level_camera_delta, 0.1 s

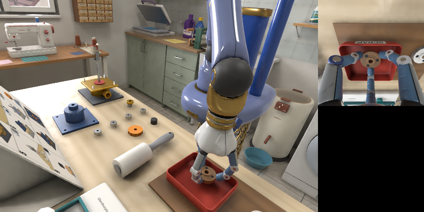R 143 369 343, 0 100 0, 20 0 -98, 43, tips 0 -30 146, 26 15 146, -25 14 146. Base. Camera 410, 3 48 88, 100 -6 0

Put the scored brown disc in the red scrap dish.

R499506499500500500485t500510496i488491495m512493496 B500500500
